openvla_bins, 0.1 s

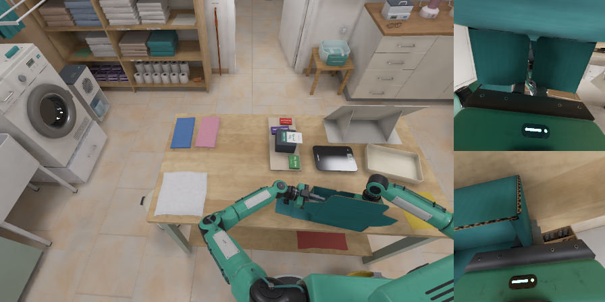R 636 313 1077, 1 82 57, 97 14 -21, 11. L 449 241 1074, 96 27 -8, 27 -83 49, 15. Base. Camera 1988, -5 -58 -81

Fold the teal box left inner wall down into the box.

128 128 128 128 128 128 21 128 128 128 128 128 128 38 128 128 128
